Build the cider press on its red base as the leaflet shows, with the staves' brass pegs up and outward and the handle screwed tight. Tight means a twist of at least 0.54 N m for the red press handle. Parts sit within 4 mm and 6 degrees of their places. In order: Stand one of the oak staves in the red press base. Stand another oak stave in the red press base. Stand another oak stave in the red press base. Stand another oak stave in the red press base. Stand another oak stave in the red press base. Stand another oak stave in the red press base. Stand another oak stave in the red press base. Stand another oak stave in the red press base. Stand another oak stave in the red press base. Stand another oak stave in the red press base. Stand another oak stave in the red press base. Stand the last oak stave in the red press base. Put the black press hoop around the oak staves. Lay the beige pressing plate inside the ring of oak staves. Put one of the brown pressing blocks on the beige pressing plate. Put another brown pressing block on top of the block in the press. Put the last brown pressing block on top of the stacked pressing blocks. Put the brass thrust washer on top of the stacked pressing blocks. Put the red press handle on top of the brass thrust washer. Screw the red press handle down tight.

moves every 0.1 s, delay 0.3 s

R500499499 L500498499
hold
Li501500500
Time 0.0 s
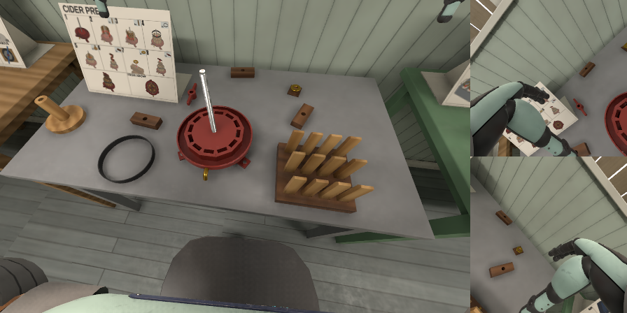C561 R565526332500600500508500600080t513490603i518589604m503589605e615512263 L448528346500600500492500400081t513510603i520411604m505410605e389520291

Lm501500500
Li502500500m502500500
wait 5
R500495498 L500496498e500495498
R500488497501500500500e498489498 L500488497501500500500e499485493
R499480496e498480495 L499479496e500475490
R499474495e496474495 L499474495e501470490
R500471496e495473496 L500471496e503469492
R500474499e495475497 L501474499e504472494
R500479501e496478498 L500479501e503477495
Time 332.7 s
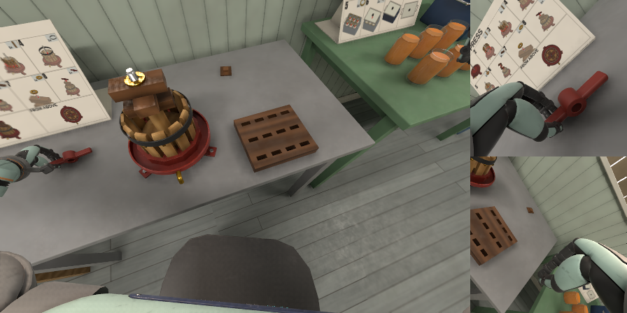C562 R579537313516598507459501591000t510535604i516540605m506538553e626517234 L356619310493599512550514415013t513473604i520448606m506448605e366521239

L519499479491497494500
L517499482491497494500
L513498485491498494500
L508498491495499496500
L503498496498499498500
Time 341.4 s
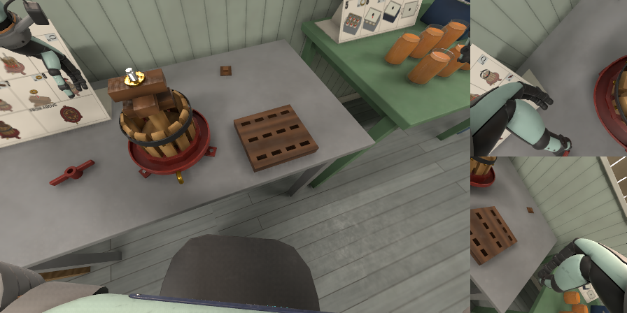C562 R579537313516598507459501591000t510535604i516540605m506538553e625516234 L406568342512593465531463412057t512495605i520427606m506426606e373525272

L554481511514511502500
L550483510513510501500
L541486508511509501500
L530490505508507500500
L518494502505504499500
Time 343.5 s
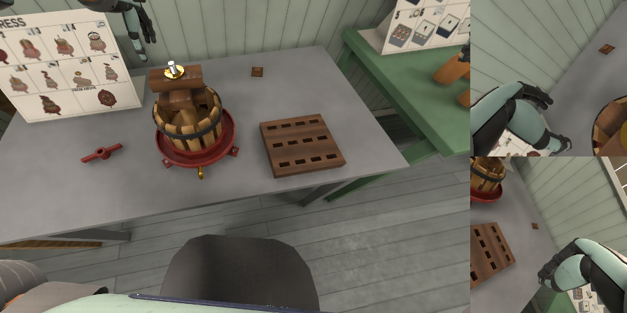C562 R579537313516598507459501591000t510535604i516540605m506538553e625517234 L447555354500600500505500400057t512495605i520427606m506426606e386525290

B505501569
B505501562
B504501554
B504501543
B503501531
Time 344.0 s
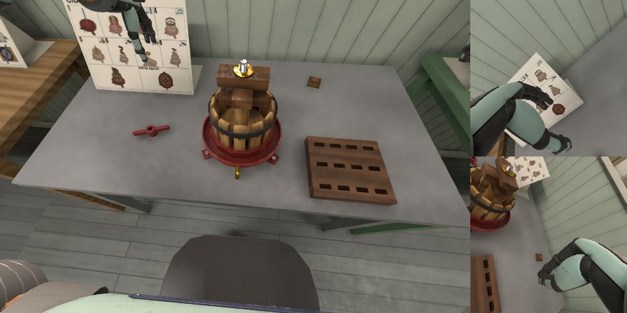C562 R579537312516598507459501591000t510535604i516540605m506538553e625517237 L447555353500600500505500400057t512495605i520427606m506426606e385525287

B501501518
hold
hold
hold
hold
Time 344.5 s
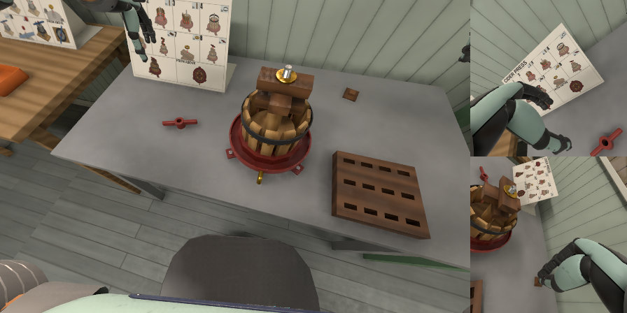C562 R579537312516598507459501591000t510535604i516540605m506538553e626516234 L447555353500600500505500400057t512495605i520427606m506426606e386525289

hold
hold
hold
hold
L500508498
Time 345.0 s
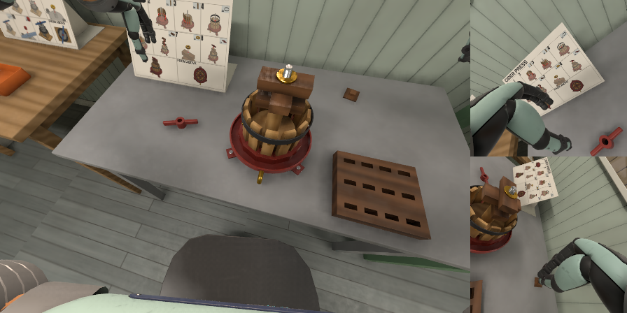C562 R579537313516598507459501591000t510535604i516540605m506538553e625517234 L447555354500600500505500400057t512495605i520427606m506426606e386525290

L499519499
L498529499
L498538499
L498547498
L499552498
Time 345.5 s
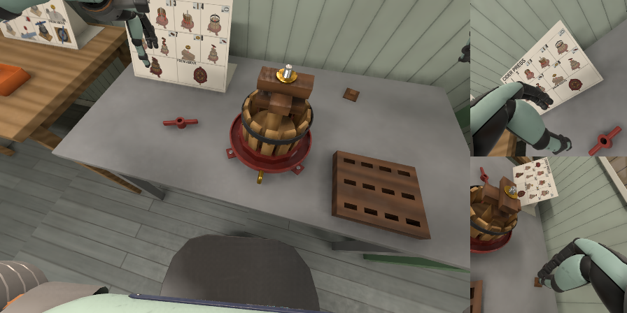C562 R579537313516598507459501591000t510535604i516540605m506538553e625517234 L447561354500600500505500400057t512495605i520427606m506426606e385529290

L499553498
L499551498
L499545498501499500500
L499537498
L500527498
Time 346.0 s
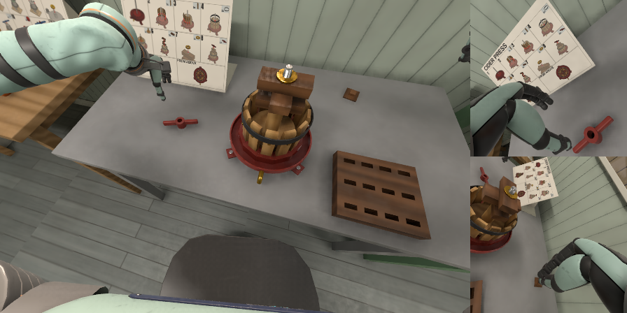C562 R579537313516598507459501591000t510535604i516540605m506538553e625517234 L446588353500600500505500400057t512495605i520427606m506426605e383542290

L500518498
L500508498
hold
hold
hold
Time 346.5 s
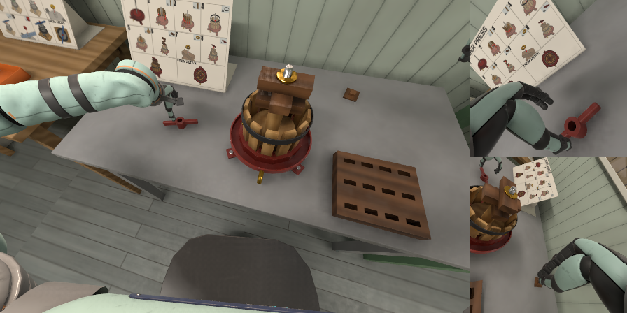C562 R579537313516598507459501591000t510535604i516540605m506538553e625517234 L446605353500600500506500400057t512495605i520427606m506426606e384549290

L499509500
L499520501499500499500
L499523501
L499523500500501500500
L500520499
L500517499
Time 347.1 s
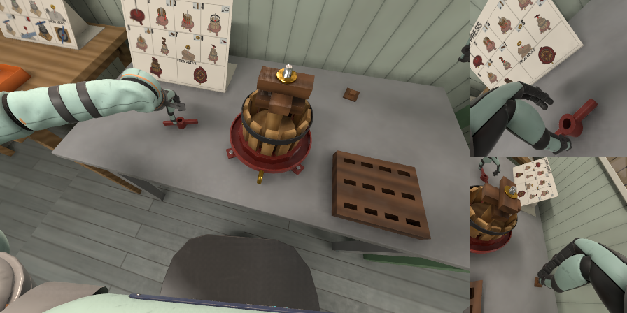C562 R579537313516598507459501591000t510535604i516540605m506538553e625517234 L446612353501600499506499400057t512495605i520427606m506426605e384553291

L500510499
hold
hold
hold
L501497499t500496500i500504500m500505500
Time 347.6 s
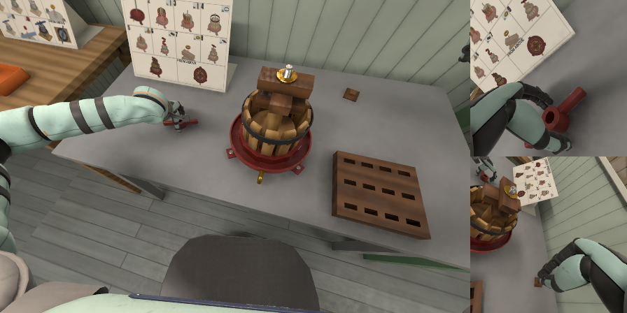C562 R579537313516598507459501591000t510535604i516540605m506538553e625517234 L446620353500600499505499400057t512495605i520427606m506426605e385558290

L501497498501501500500t500497500
Lt500497500i500504500m500505500
Lt500497500i500505500m500505500
Lt500497500m500505500
Lt500497500i500505500m500505500
Lt500496500i500505500m500506500
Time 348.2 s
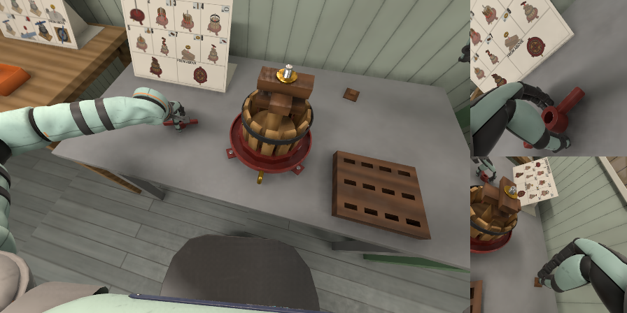C562 R579537313516598507459501591000t510535604i516540605m506538553e625517234 L446620353500600500504500400049t512493605i520431606m506431606e385558290

Li500506500m500506500
Lt500496500i500506500m500506500
Lt500495500i500506500m500506500
Lt500495500i500506500m500501500
Lt500495500i500507500
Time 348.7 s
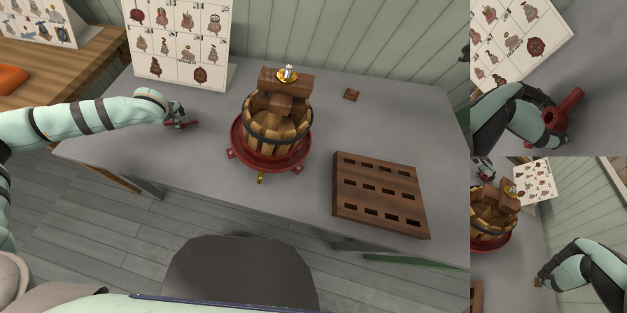C562 R579537313516598507459501591000t510535604i516540605m506538553e625517234 L446620353500600500504500400036t513488605i520439606m506439606e385558290

Lt500498499i500502499m500502499
Lt501491498i499505498m500507498
Lt501483496i498509497m499510497
Lm499508497
L500498499t501483496m499508497
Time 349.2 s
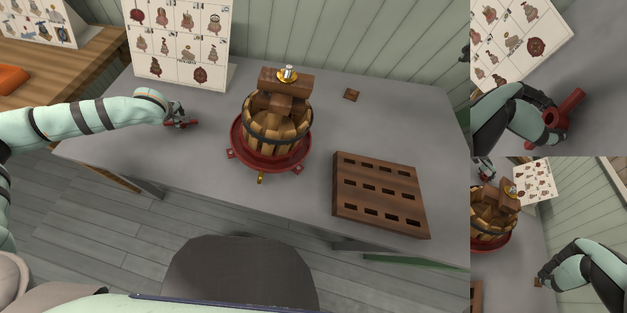C562 R579537313516598507459501591000t510535604i516540605m506538553e625517234 L446620353500600500504500400029t513484605i521444606m506442606e385558290

hold
Lt502482496i499509497
Lm500508497
hold
Lt501481495i498509497m500509497
L500497499i498510497
L500490499t501480495
L500482499t502480495e500489502
L503474498t502479494i499511497m500510496e500484503
L506466497500502500500t502478494m500511496
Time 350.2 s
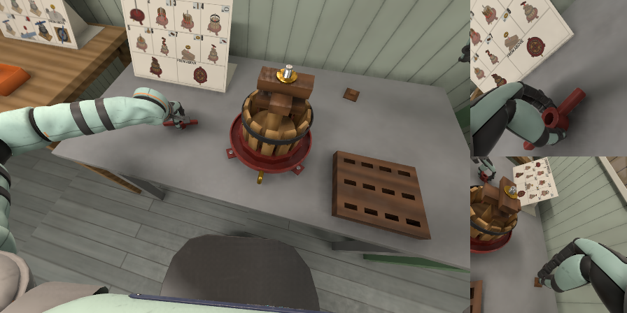C562 R579537313516598507459501591000t510535604i516540605m506538553e625516234 L447620353500600500504500400026t512483604i520445605m505444605e385557290

L510458496500503500500
L512452496500503500500
L512450495500504500500
L512450495500504500500
L512449496500503500500
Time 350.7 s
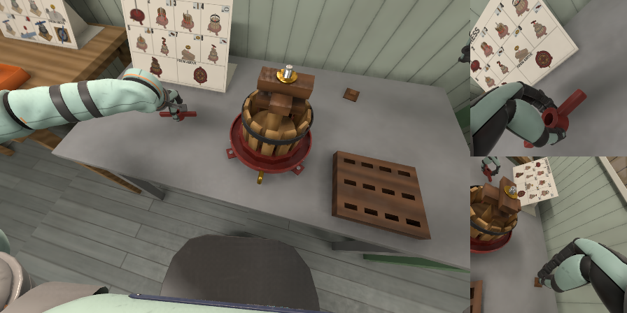C562 R579537313516598507459501591000t510535604i516540605m506538553e625517234 L450603352500600500501500400025t512482604i521445605m505444605e385547292

L512449496499503500500
L512449495500504500500
L513450495500504500500
L515451494500504500500
L518452493500504500500
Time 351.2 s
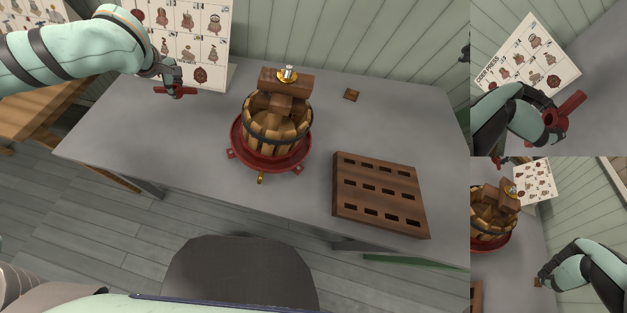C562 R579537313516598507459501591000t510535604i516540605m506538553e625517234 L457576350501600500494500400025t512482604i521446605m505444605e388534293

L523455492500503500500
L528459491500503500500
L535465490500504500500
L540471488500504500500
L543479487500503500500
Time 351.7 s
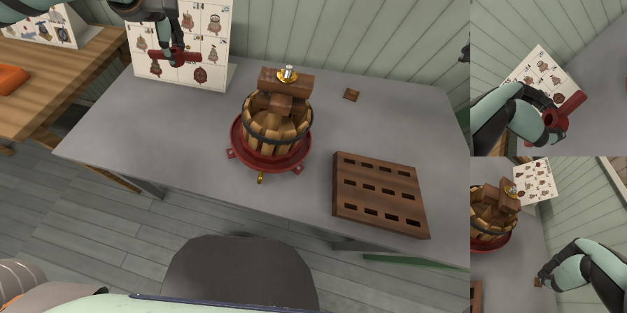C562 R579537313516598507459501591000t510535604i516540605m506538553e625517234 L469550346500600500487500401025t512482604i521446605m505444605e396522297

L544486486500503500500
L546491485500504499500
L547495485501504499500t503478494
L546498485501504500500
L544498485500503500500
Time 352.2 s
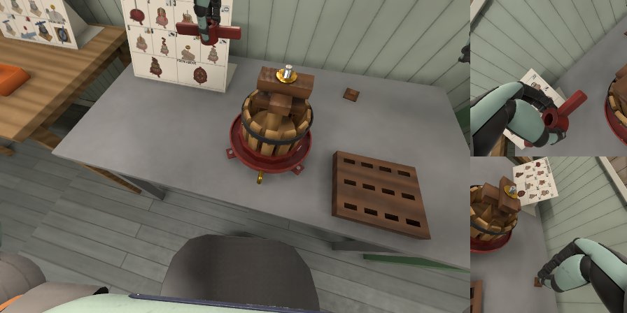C562 R579537313516598507459501591000t510535604i516540605m506538553e625517234 L493540339500600499480499402025t512482604i521446605m505444605e416513304

L541498486500503499500
L537499488501503499500
L527501490501502499500
L518504493
L510510496
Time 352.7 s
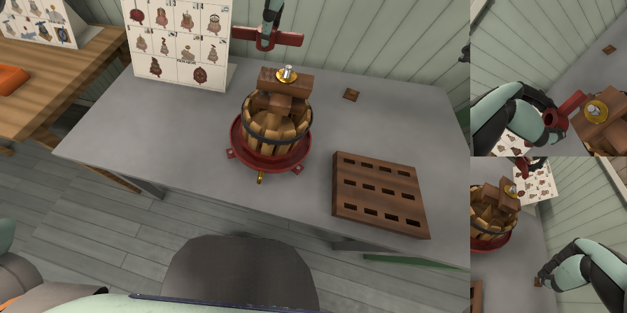C562 R579537313516598507459501591000t510535604i516540605m506538553e625516234 L515540333499600500474499403025t512482604i521446605m505444605e436508306

L504513498e504514506
L500507499e502512505
L499501498e501505502
Le499500500
hold
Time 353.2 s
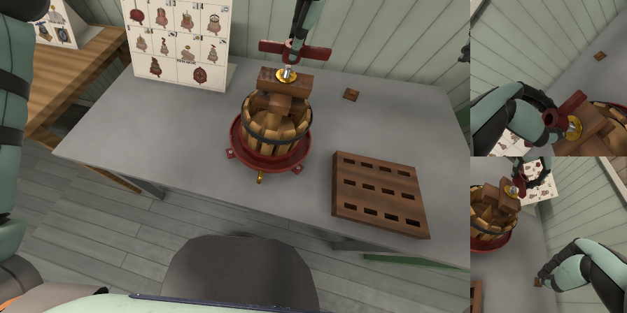C562 R579537312516598507459501591000t510535604i516540605m506538553e625516234 L523545330500600500473500404025t512482604i521446605m505444605e442511307

hold
hold
hold
L498497500
hold
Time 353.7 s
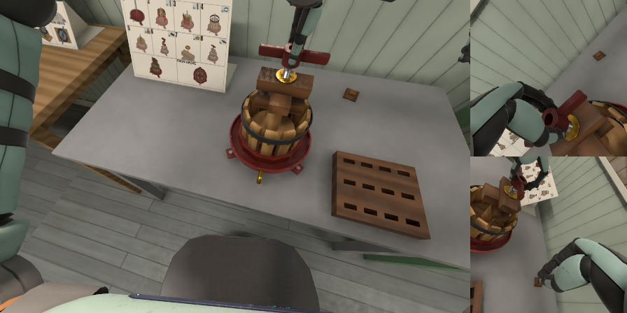C562 R579537313516598507459501591000t510535604i516540605m506538553e625517234 L523546330500600500473500404025t512482604i521446605m505444605e441512307

hold
hold
hold
L499498499
L499500499500500502500
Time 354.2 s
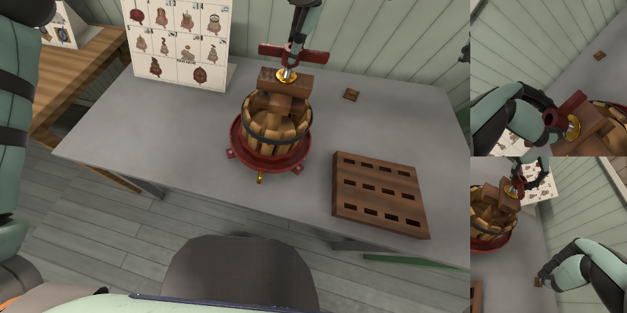C562 R579537313516598507459501591000t510535604i516540605m506538553e625516234 L523546330500600500473500404025t512482604i521446605m505444605e441511307

L500502499500500503500
L500503499501500502500
L499503499501500501500
L498503499
L498503499
L498503499
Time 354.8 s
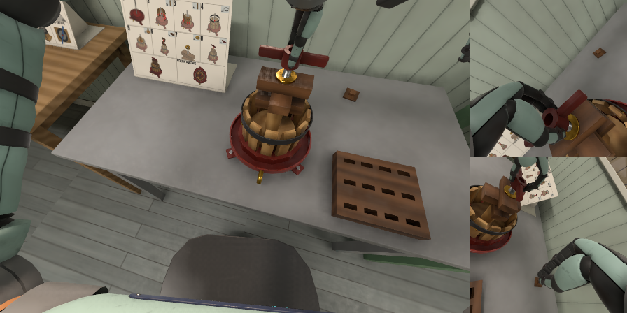C562 R579537313516598507459501591000t510535604i516540605m506538553e625516234 L523548331497600501473500404025t512482604i521446605m505444605e443512307

L499503498
L499498499
hold
hold
hold
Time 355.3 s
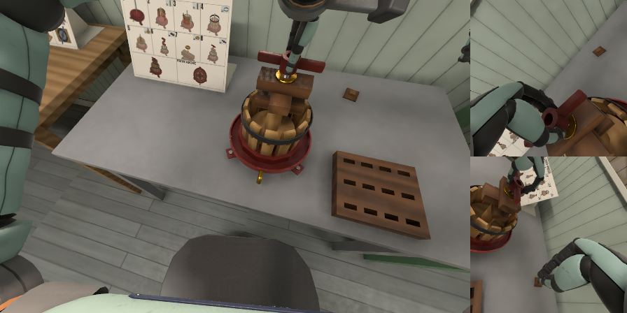C562 R579537313516598507459501591000t510535604i516540605m506538553e625517234 L523550331497600501473500404025t513482604i521446605m505444605e443513308

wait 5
L499498499500505500500
L499499499500512500500
L498499498500517500500
L499498498500519500500
L499499498500519500500i497511496m500511495
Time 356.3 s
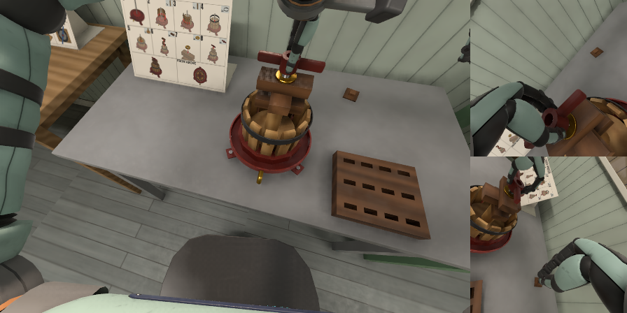C562 R579537313516598507459501591000t510535604i516540605m506538553e625516234 L523550331497600501465500406025t514482604i521446605m505444605e441515308

L499499498500518500500
L499499498500518500500
L498498498500518500500
L498498498499519500500
L498499498500519500500
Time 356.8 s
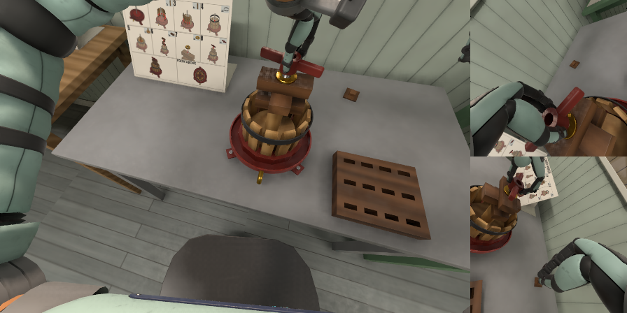C562 R579537313516598507459501591000t510535604i516540605m506538553e625516234 L523550330497600502435500424025t515482605i519445605m505444605e436523311

L498499497500518499500t498479494i499511497
L498499497500518500500
L498499498500519500500
L498498498500518500500
L498498498500518500500
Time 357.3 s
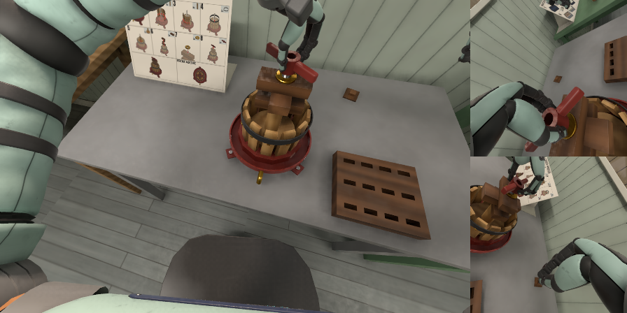C562 R579537312516598507459501591000t510535604i516540605m506538553e625516234 L523550330498600503411500454025t515482604i520445605m505444605e433531312

L498499498500518500500
L498499498500514500500t498479494
hold
hold
hold
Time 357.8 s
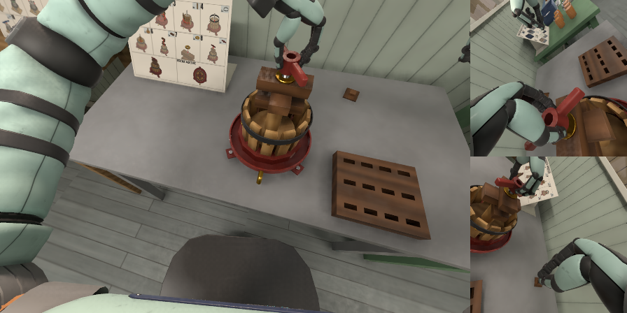C562 R579537312516598507459501591000t510535604i516540605m506538553e625516234 L523550330499600503402500481025t514482604i520445605m505444605e434536313

L498496498
L498494498
hold
Lt498479494
hold
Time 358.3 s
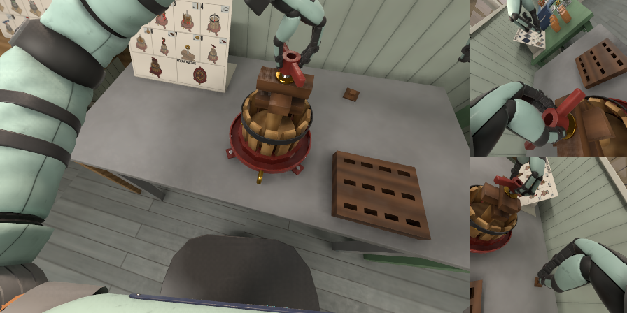C562 R579537312516598507459501591000t510535604i516540605m506538553e625516234 L522549329499600503402500482025t514482604i520445605m505444605e434536313

hold
L498497498t498489498i499506499m500506498
Lt501500500i500501500m500501500
Lt500501500i500499500m500499500
Lt500501500i500499500m500499500
Lt500502499i500498499m500498499
Lt500503499i500498499m500498499
Lt500507500i500489499m500491499
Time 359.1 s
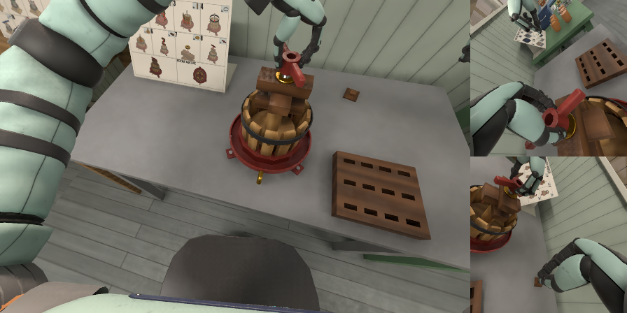C562 R579537312516598507459501591000t510535604i516540605m506538553e625516234 L522549329499600503402500482029t514483605i520443606m505441606e434536313

Lt499509500i500487500m500488499
Lt499506500i500490500m500491500
L499499499
Lt500501500
L499497499
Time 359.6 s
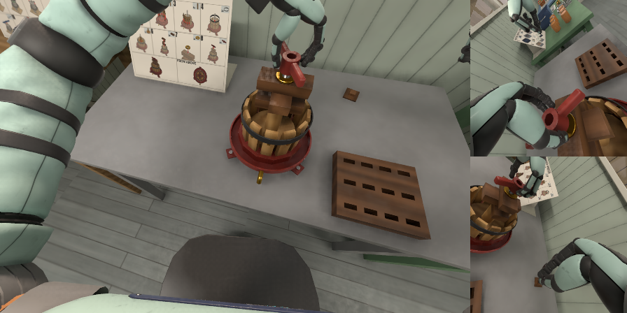C562 R579537313516598507459501591000t510535604i516540605m506538553e625517234 L522549330499600503402500482047t513490604i520432605m505431605e435536313

L499489499
L500482498t500496500i500504500m500503500
L505484495499500499500t500494500i500506500m500505500
L511491491m500505500
L515496489499500500500t500495500i500505500m500505500
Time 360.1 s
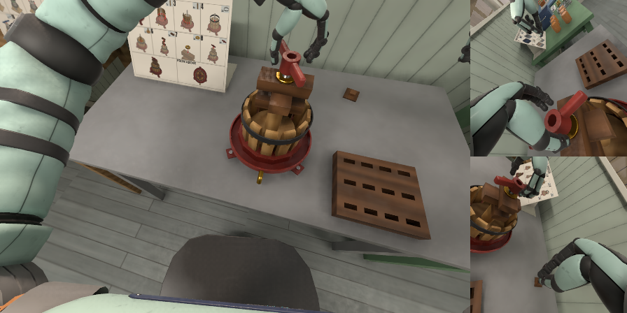C562 R579537313516598507459501591000t510535604i516540605m506538553e625516234 L523545330499600503402500482050t513492604i520430605m505429605e436533313

L515498489498500500500t500496500i500505500m500505500
L514500490t500496500m500505500
L511504492499500499500t500496500i500504500m500505500
L506509494i500504500m500505500
L500511496t500497500i500504500m500505500
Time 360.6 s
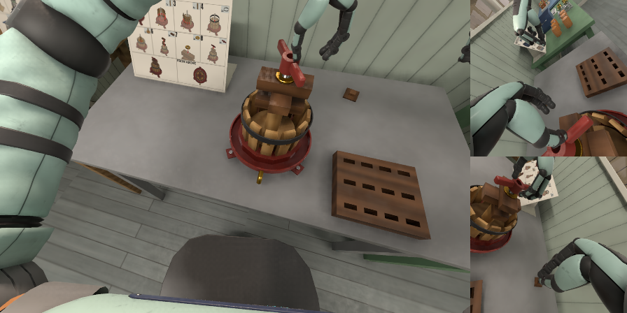C562 R579537313516598507459501591000t510535604i516540605m506538553e625517234 L531544324499600500402499482033t513484604i520439605m505438605e442531312

L493507493t500497500i500504500m500505500
L486501488t499496500i500504500m500505500
L477500486t500498501i500504500m500505500
L469499488t500499501i500504500m500505500
L465499496t501499501i500504500m500505500
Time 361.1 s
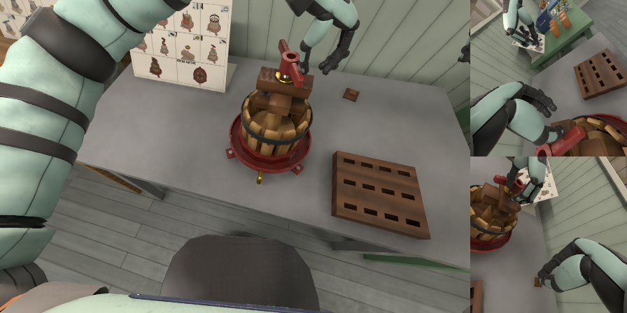C562 R579537313516598507459501591000t510535604i516540605m506538553e625516234 L530548321500600500402500482020t512477604i520444605m505445605e439533313

L466499506t500498501i500504500m500505500e474509498
L471499516t500497500i500505500m500505500
L477499524t499497500i500505500m500505500
L485499529t499496500i499505500m500506500
L494500532i499505500
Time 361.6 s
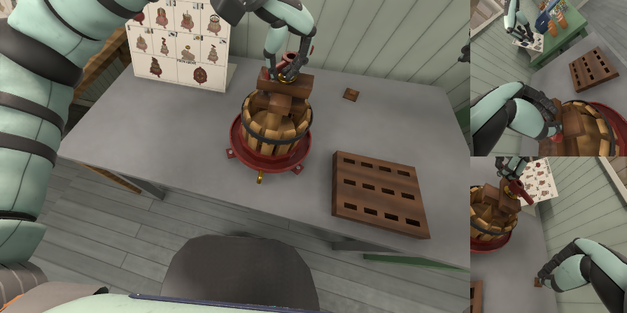C562 R579537313516598507459501591000t510535604i516540605m506538553e625517234 L514548322500600500402500482007t513471604i521450605m505452606e425536312

L504500532t500496500i500505500m500504499
L514500529t500496500m500501500
L523500522t500498500i500501500
L529500514t501493498i499504499m500502499
L533498504t501487495i498507497m499505497
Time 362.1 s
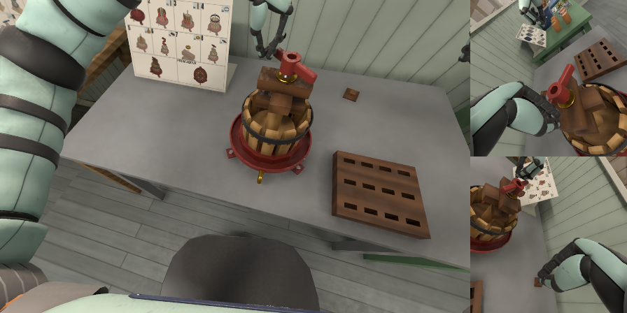C562 R579537313516598507459501591000t510535604i516540605m506538553e625517234 L515548340500600499402500482000t513467605i520457606m505459605e430537313

L533498494t502483493i497509496m499506496
L529498483
L523499475i498505498
L515499470
L506499466t502486494
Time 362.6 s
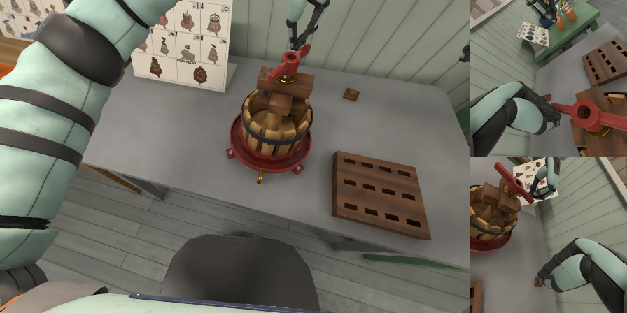C562 R579537312516598507459501591000t510535604i516540605m506538553e625516234 L531548338499600499402499482000t512464604i519460604m505460604e445535312

L496499466i498507497
L486498468m499508497
L477498474m500506497
L470499482
L466499492m500506496e472508499
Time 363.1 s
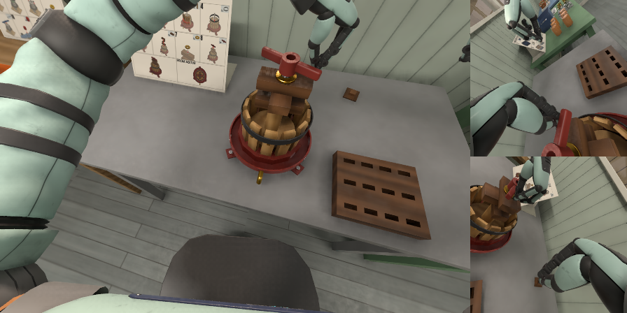C562 R579537312516598507459501591000t510535604i516540605m506538553e625516234 L531549323500600500402500482000t512463603i519459605m505460604e441534313

L466500501
L469499511m498505497
L473499520t501489496i499507497m498507497
L480499528t501488495i498508497m498506497
L489499531t502487495m499507496
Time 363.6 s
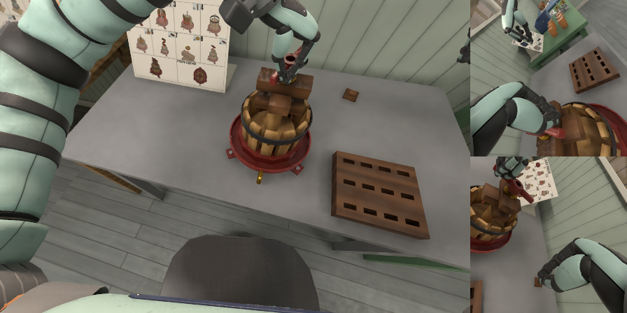C562 R579537313516598507459501591000t510535604i516540605m506538553e625517234 L514549322500600500402500482000t513462603i519458605m506459605e426537312

L500499532
L510499531t502489495i498507497m500505497
L520500525t501491496i499506497m500503498
L524500518t501492497i499505498
L516500509t501489496
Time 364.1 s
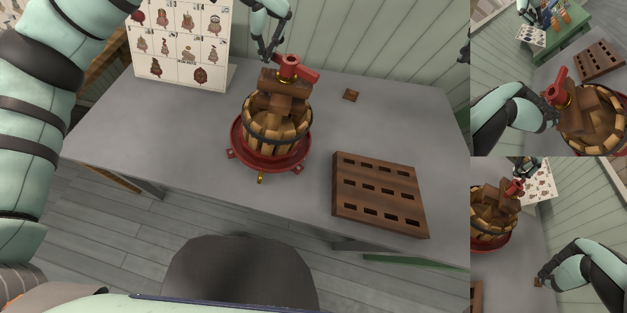C562 R579537313516598507459501591000t510535604i516540605m506538553e625517234 L512549338500600499402500482000t513462604i519459605m505461604e428538313

Lt501489496i498504498
Lt501490496
Li499504499m499502499
hold
Lt501489496m499503498
